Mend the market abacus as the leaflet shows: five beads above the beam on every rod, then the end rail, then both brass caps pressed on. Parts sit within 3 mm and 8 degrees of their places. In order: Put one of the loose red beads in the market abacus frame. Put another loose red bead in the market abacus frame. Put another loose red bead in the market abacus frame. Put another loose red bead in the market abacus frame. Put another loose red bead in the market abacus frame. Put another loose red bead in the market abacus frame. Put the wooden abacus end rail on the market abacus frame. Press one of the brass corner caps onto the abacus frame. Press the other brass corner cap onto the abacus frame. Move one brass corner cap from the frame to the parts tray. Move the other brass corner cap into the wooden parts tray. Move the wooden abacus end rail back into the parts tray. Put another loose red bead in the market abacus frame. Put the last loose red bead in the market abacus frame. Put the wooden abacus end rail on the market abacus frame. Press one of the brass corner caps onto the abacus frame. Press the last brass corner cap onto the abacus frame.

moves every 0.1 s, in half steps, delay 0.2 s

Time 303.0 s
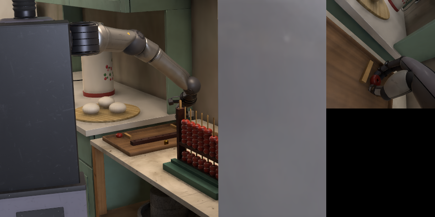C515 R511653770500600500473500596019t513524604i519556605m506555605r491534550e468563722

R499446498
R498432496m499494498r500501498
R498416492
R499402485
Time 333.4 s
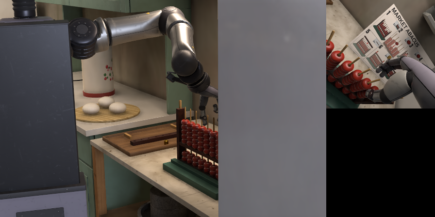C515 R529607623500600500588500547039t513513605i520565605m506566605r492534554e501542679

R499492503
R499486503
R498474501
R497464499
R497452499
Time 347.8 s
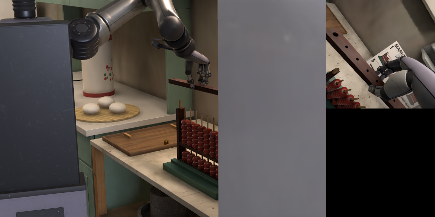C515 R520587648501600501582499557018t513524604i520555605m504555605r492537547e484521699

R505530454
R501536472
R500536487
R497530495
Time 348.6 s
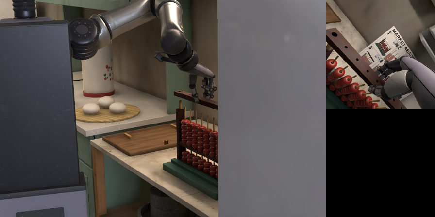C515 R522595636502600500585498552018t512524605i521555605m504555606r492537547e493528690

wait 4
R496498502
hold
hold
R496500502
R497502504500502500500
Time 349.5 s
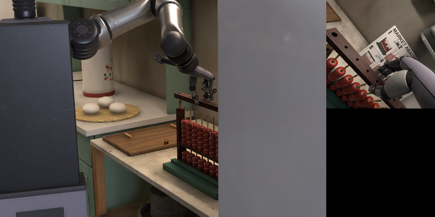C515 R522596636502600500585498552018t512524605i521555605m504555606r492537547e493528690

R497504504
R497504504500504500500
R496504502
R498504501t503521492m500489495
R498502501500502500500
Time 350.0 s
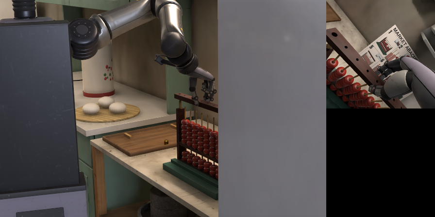C515 R522597636502600500586498551018t512524605i521555605m504555606r492537547e493528690

hold
hold
hold
hold
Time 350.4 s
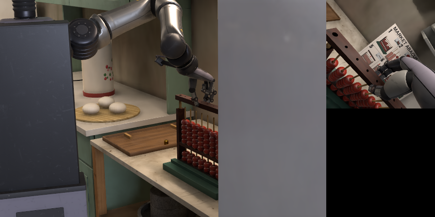C515 R522597636501600500587499550018t513524604i521555605m505555605r492537547e493528690

R497498499502498499500
R497498499503498501500
hold
R497500499501498502500
hold
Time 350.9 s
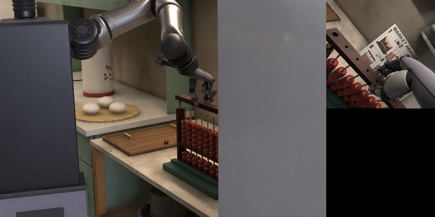C515 R522597636501600501586498550018t513524604i521555605m505555605r492537547e493528690

R496500502500498500500
hold
R498498501
hold
hold
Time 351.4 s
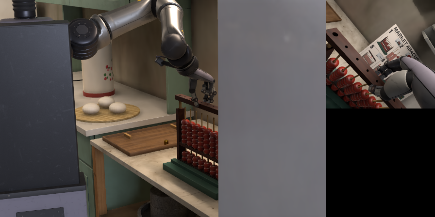C515 R522598636501600502586499551018t513524604i521555605m505555605r492537547e494529689

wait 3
R498500501i498489496
R499504503500498500500
hold
R499506503
R496504502
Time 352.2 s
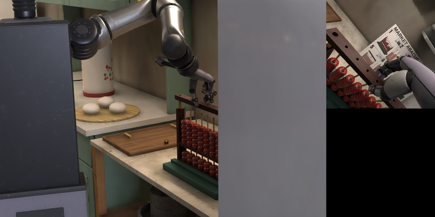C515 R522598636501600502586498551018t513524604i520555605m505555605r492537547e494529689

R496506502
hold
R498506501
hold
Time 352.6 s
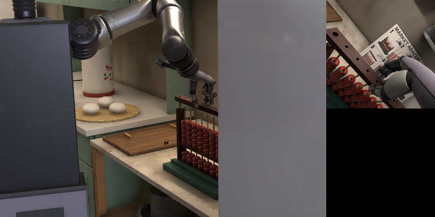C515 R522599636501600502585499552018t513524604i520555605m505555605r492537547e494529689

hold
hold
hold
R496500500
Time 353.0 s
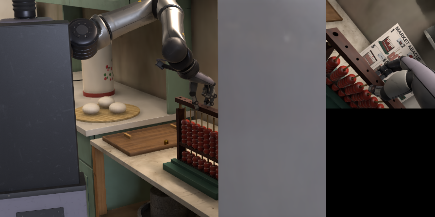C515 R522600636501600502585499552018t513524604i520555605m505554605r492537547e494530689

hold
R497502499
R497504499
R497508499e501496493
R498508501
R498508501
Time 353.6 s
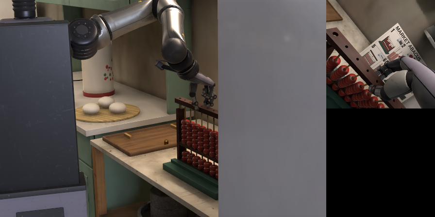C515 R522600636501600502585499552018t513524604i520555605m505554605r492537547e494530688

R498506501
R498506501t501521493
R496508502
R496508502
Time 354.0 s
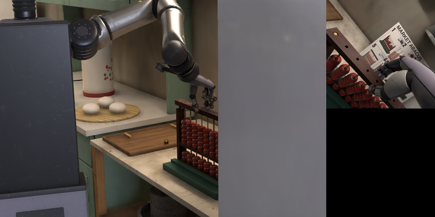C515 R522602636501600502585499552018t513524604i520555605m505555605r492537547e495529687

R497508499
R497508499
R498508501
R498506501
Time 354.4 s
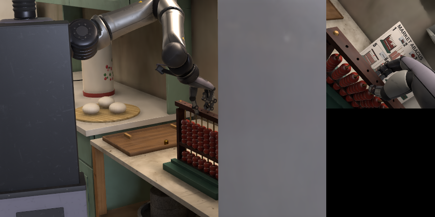C515 R522604636501600502585499552018t512523604i520555605m505554605r492537547e495530687

R498504501
hold
hold
R498502501t500511497i499495499m500495498
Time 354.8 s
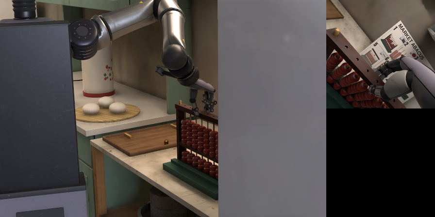C515 R522605636501600502585499552018t512523604i520555605m505554605r492537547e495530687

Rt500501500i500500501m500499500
Rt500499500i500502500m500502500
Rt500497500i500503500m500503500
Rt500497500i500504500m500504500
Rt500493500i500507500m500506500r500499502
Rt500495500i500504500r500499504
Ri500503500m500504500r500499504
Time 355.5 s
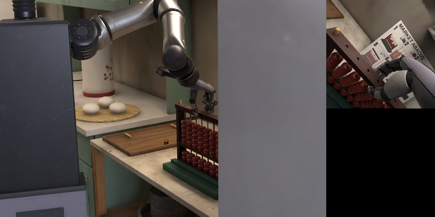C515 R522605636501600502585499552025t512520605i520558605m505558605r492537547e495530687

Rr500499505
Rr500499504
Rr500499504
hold
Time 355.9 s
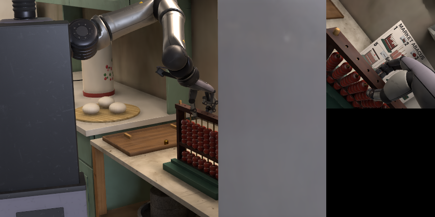C515 R522605636501600502585499552034t512515605i520562605m505563605r492535551e495530687

R496494502
R496488502
R498476501
R497464499
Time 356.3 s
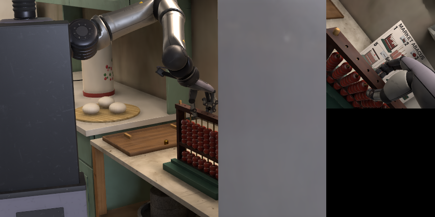C515 R522605636501600502585499552035t512515605i520563605m505563605r492534555e495530687

R498448501
R498434508
R496432527
R494438557500496500500
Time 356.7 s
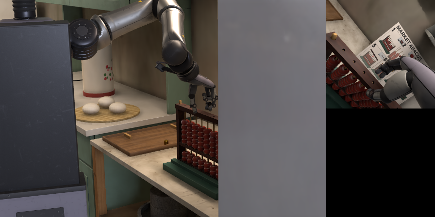C515 R522601636501600502585499552035t512515605i520563605m505563605r492534555e494529688

R490454584500490500500
R487472609500480500500
R484486619500470500500
R482494625500464500500
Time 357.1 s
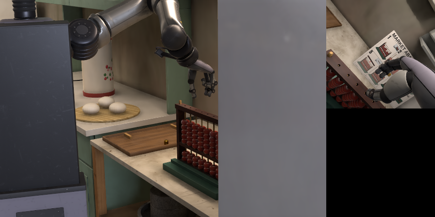C515 R522591642501600501584498553035t512515605i520563605m505563605r492534555e488524695

R481500626498462501500
R476506626498460501500e423472552
R474514625498460501500
R468522623500460500500
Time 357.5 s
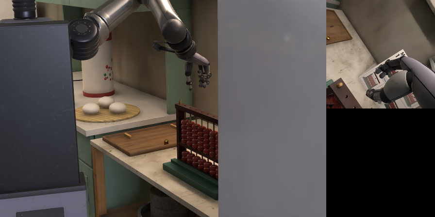C515 R520590661501600501574499567035t512515605i520563605m505563605r492534555e477518705

R464530619500462500500
R459538615500462500500
R456546609500462500500
R456552605500464500500
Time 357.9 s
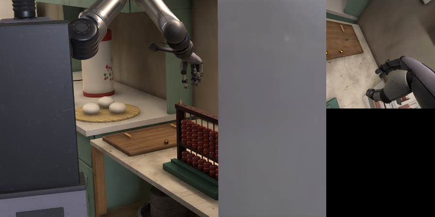C515 R515593680500600500558500581035t512515605i520563605m505563605r492534555e465515712

R459562597500470500500
R459572590
R458584579
R455594569
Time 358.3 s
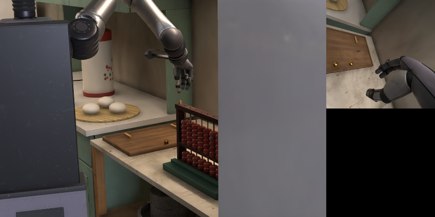C515 R509601697500600500542500591035t512515605i520563605m505563605r492534555e457515717

R456600562
R456602557
R459602551
R464604547
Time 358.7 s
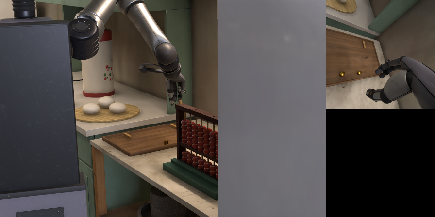C515 R503615709500600500538500593035t512515605i520563605m505563605r492534555e455520720

R470600537
R478594527
R484584517
R490570510e518560509
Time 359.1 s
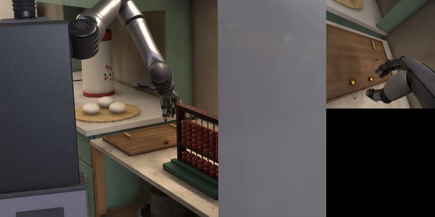C515 R497631717500600500538500593035t512515605i520563605m505563605r492534555e457528723

R494554506
R496540502
R498526501
hold
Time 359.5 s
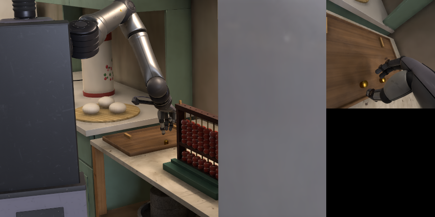C515 R495644719500600500538500592035t512515605i520563605m505563605r492534555e461538725

hold
hold
hold
hold
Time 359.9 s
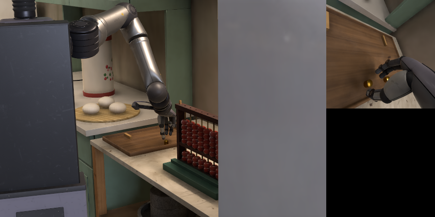C515 R495647719500600500538500592035t512515605i520563605m505563605r492534555e462541725

hold
hold
R499498498
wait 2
R499500498
R499502498
R499508498
R499514498
R497518499
R497520499
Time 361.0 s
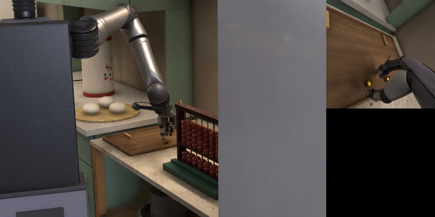C515 R496648719500600500538500592035t512515605i520563605m505563605r492534555e462541725

R497518499
R497518499
R498514501
R498510501
